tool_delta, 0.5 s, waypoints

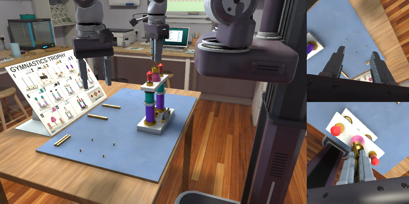R 11 184 844, -1 100 1, -51 -1 86, 11. L -157 195 583, 0 100 0, -90 0 -43, 53. Base. Camera 471, 0 40 92, 100 0 0

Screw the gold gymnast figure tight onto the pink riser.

R503500500501499477495 L500500500 B500500500
